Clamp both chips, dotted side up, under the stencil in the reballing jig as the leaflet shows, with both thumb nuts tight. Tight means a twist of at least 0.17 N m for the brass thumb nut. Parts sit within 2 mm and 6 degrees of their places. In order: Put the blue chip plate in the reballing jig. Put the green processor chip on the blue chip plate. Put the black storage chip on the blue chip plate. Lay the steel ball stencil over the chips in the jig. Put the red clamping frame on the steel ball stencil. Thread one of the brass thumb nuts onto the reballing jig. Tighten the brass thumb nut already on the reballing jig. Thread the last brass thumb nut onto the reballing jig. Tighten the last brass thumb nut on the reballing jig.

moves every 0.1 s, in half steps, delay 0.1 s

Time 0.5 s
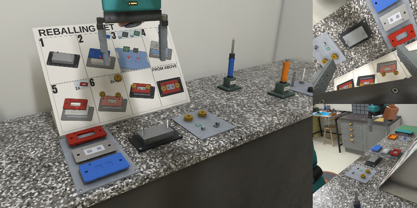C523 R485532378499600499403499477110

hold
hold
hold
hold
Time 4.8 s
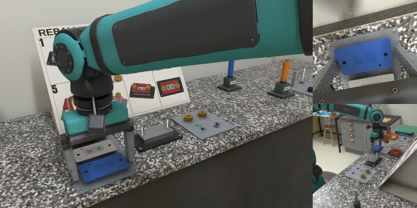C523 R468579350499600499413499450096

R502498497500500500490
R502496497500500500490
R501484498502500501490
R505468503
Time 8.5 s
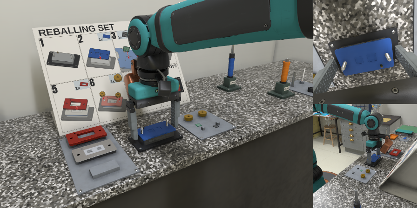C523 R494577382499600499413499450104

R501454498
R501456498
R503468499
hold
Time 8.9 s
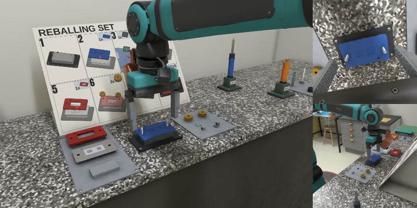C523 R494570382499600499413499450104

hold
hold
R514492503500502500460
R531488511500504500460
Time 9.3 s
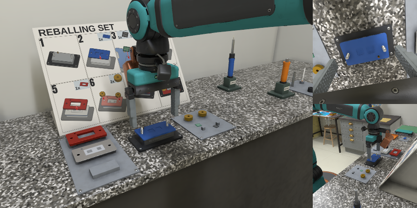C523 R494569382499600499413499450102

R560490525500506500460
R582496534500506500460
R601502544500506500466
R607508545500506500500
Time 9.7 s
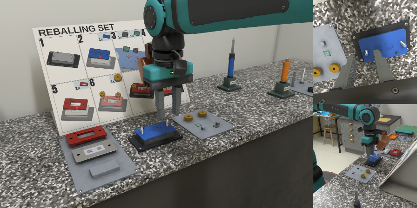C523 R505568387499600499412498453022

R597518543500506500500
R578528537501506498500
R550532525501506498500
R530530512501506498500
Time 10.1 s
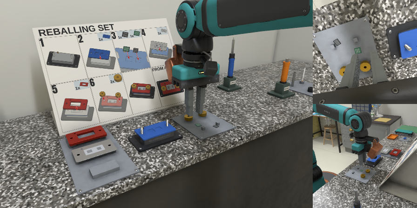C523 R521572395499600498410498457020

R512520503
R504508500
hold
hold
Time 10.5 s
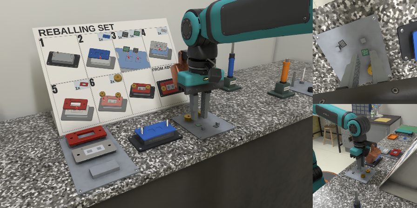C523 R523576396499600499409499459020

hold
hold
hold
R499498497
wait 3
R501508498
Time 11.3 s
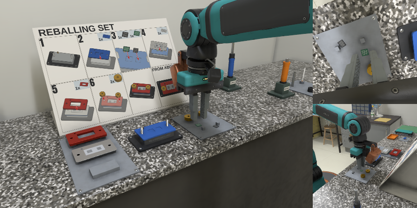C523 R523576396499600499409499459020

R501518498
R501526498
R501524498
R501518498
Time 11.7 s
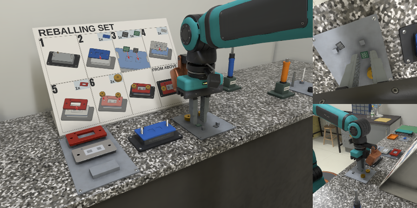C523 R523579396499600499409499459020

R500510500
hold
hold
R501500498502500501480
hold
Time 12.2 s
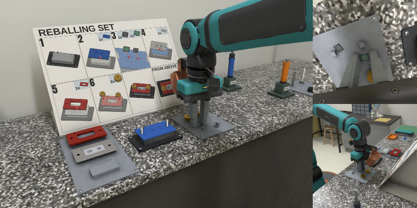C523 R523581396499600499409499459019

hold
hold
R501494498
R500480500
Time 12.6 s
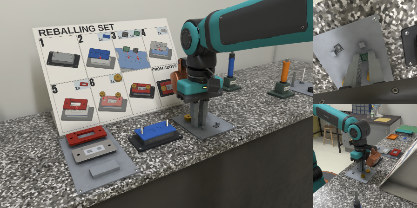C523 R523581396499600499409499459013

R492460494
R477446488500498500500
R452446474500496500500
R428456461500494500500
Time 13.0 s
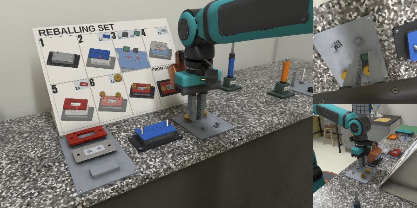C523 R521575395499600499409499458013

R411468450500492500500
R404474446499492502500
R407480450499492502500
R412486453499492502500
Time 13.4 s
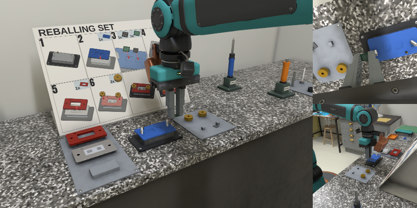C523 R505569386499600500411499454013

R428502460
R453524473499496502500
R478536486
R494536494499498502500
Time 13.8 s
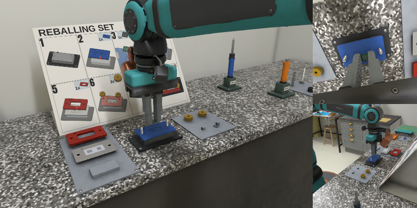C523 R493571380499600499413499451013

R498522499
hold
hold
hold
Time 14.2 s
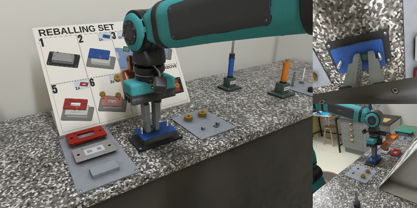C523 R492575380499600499413498450013

R503500499
R502500501
R502504501
R502504501
hold
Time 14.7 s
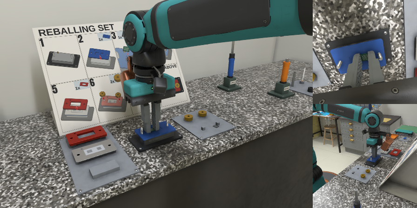C523 R492575380499600499413498450013

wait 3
R501498498
R500496500
hold
hold
R501498498
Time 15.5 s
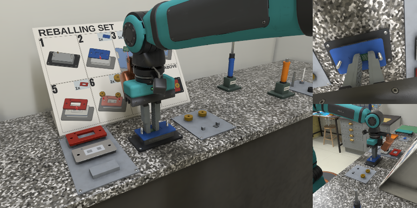C523 R492576381499600499413498450013

R501500498
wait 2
R501500498500500500514
R501500498500500500507
hold
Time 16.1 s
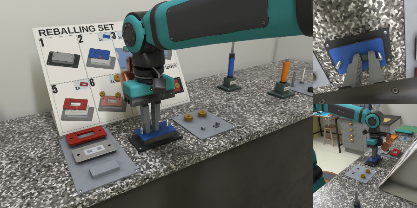C523 R491576381499600499413498450022

hold
R501496498
R501482498
R502464501500498500500
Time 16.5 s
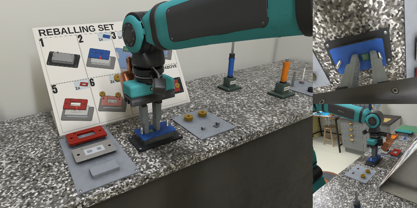C523 R491576381499600499413499450020

R510450503500486500500
R522450506500470500500
R545466511500452500500
R566484513500438500500
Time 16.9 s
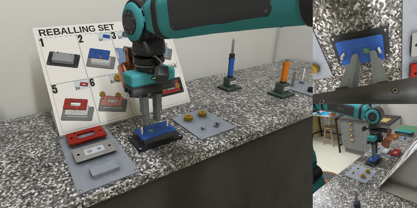C523 R493569381499600499417499444020

R582500519500428500500
R588506522500424500500
R590510523500420500500
R590512524500418500500
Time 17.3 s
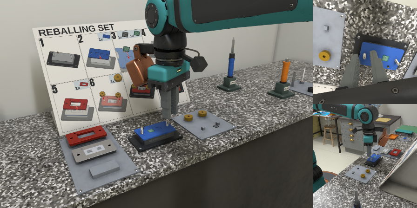C523 R506568385500600499448499415020

R588512524502416499500
R584514523502416499500
R576514518502416500500
R568512516500418498500
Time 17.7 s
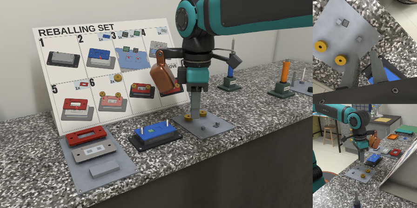C523 R521570389500600499497499400020

R557514514500422498500
R542518512500426498500
R527518508500432500500
R514516503500440500500
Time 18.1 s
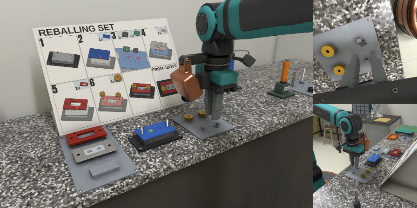C523 R532574392501600499546499411020

R506510499500460500500
hold
hold
hold
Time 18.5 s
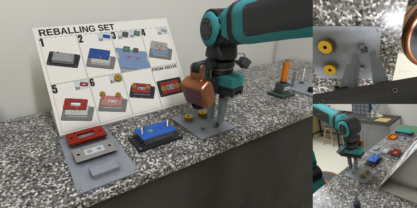C523 R534576393501600499569499427020

R501508499501502499500
R500518500
R501524499500502500500
R501520499
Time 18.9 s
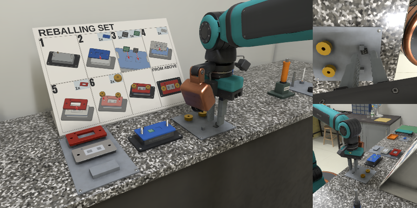C523 R534578393501600500568499427020

R501516499
R501510499
R501506499
hold
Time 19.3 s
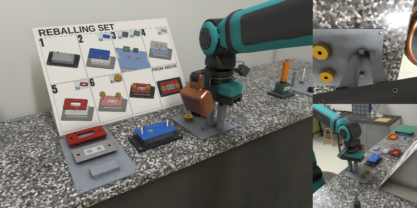C523 R534581393501600499568499427020

hold
R501502499500500500480
hold
hold
hold
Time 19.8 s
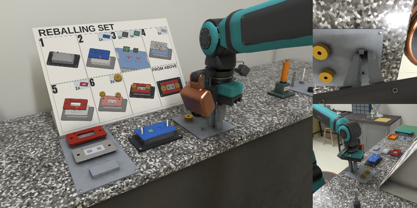C523 R534581393501600499568499427012

R500492500
R501478499
R488460495500502500500
R467446489500508500500
R436448481500512500500
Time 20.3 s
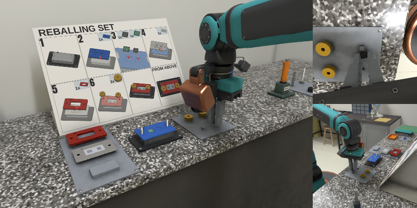C523 R533577392501600499567499426012

R408458474500516500500
R391470467500516500500
R384476465500518500500
R386480468500518503500
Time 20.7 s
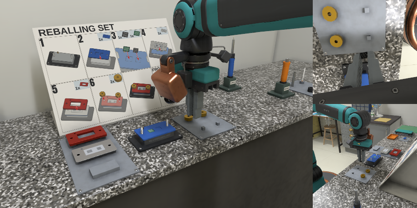C523 R516570388502600499560498420012

R391486470500516503500
R409500477501514503500
R438522482499510502500
R469536490499508502500
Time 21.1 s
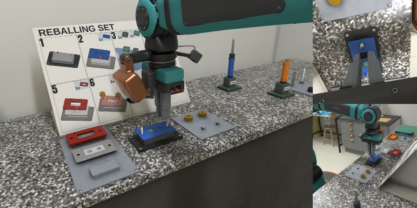C523 R497569383502600500552499414012

R491536495
R499524497
R503510499
hold
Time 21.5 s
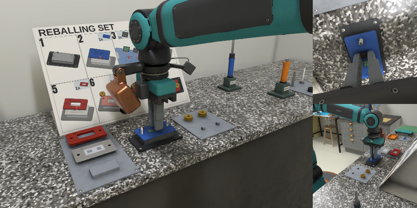C523 R495575383501600499549499413012

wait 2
R503498499
R504500498
R504502498
R503504499
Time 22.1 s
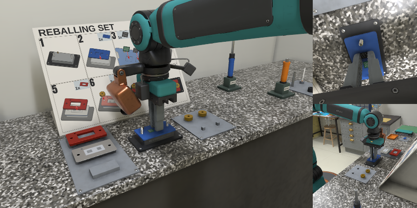C523 R495575383501600499550499413012

R503502499
hold
hold
R503500499500498500514
R503500499500498500508
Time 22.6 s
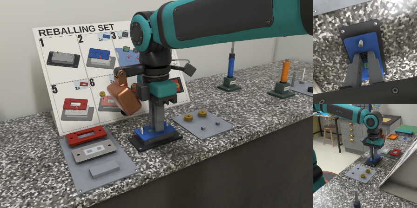C523 R495576383501600499550499413012

hold
hold
R501494498
R501482498
R501468498
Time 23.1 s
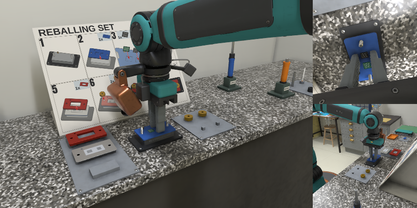C523 R495576383501600499550499414020

R501460498
R501466498
hold
hold
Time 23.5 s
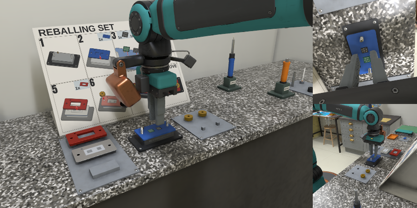C523 R495570383501600499550499414020

R503496499
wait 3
R492496493500522500540
R480494486500542500540
R461494479500560500540
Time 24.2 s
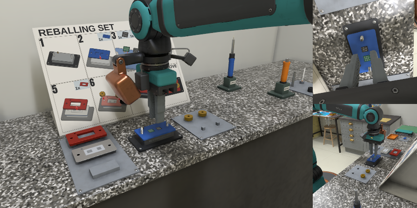C523 R494569382501600499544499410032

R447496472500566500540
R430500462500574500540
R420502454500576500522
R414502452502580502500
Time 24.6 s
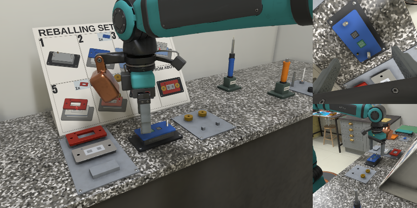C523 R486569378501600499509499400101

R412500455500580502500
R416502457500580502500
R422506461500580500500
R437512466501576502500
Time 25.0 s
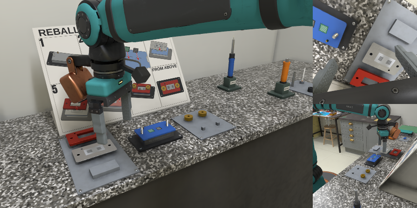C523 R470570370500600499460499408104

R452516475501572502500
R472518487500566503500
R486518494499560501500
R497510497499540502500
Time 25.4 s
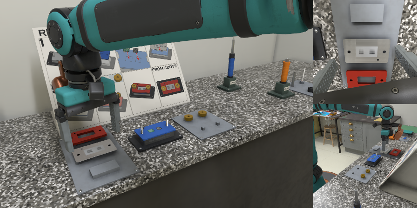C523 R460573365500600499423499436104

hold
hold
hold
hold
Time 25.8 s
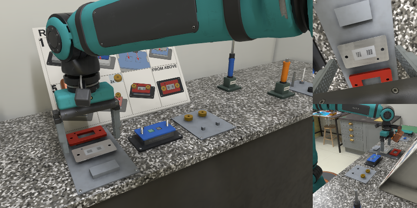C523 R459575365499600499413498451104

hold
hold
R503498499
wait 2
R503508499
R503520499
R504524500
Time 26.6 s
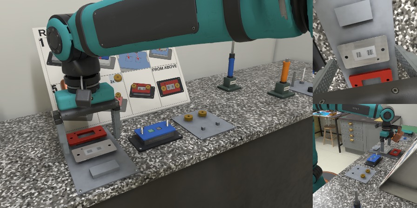C523 R459576365499600499413498450104

R503518499
hold
hold
R503498499
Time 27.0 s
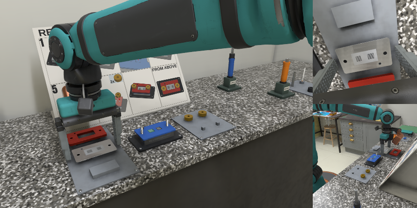C523 R459579366499600499413498450104

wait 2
R504496498500500500460
R502496497500500500460
R501496498500500500460
R501498498500500500490
R503490499500500500490
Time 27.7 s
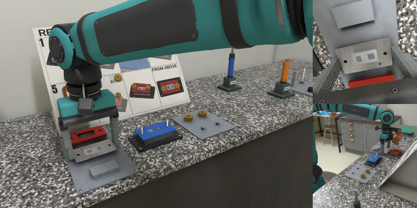C523 R459579365499600499413499450091

R504474498500500500490
R518456505
R540448518
R572452532
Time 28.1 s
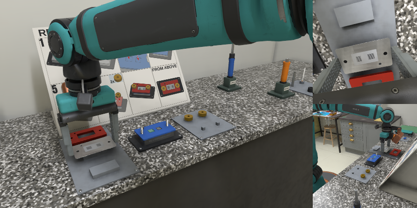C523 R460576366499600499413499450091

R597466544
R612478550
R613484553
R604488548
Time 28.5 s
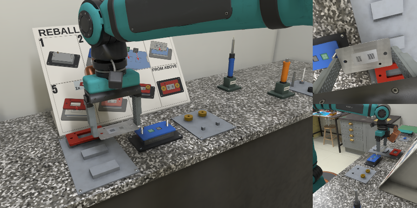C523 R475569373499600498413498450091

R586494542
R566502530
R543512517
R524514507
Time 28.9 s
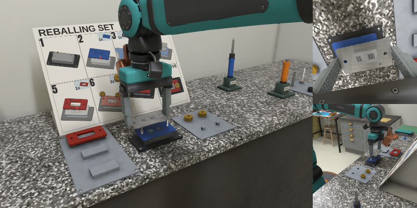C523 R491568381499600498413498450091

R511508501
R504502500
hold
hold
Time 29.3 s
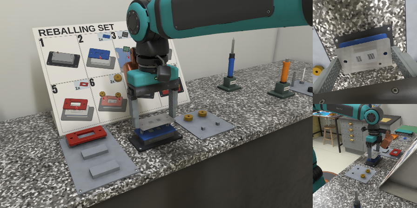C523 R494570382499600499413499450091

hold
R502498497
R502502497
R502508497
R504516498
R503520499
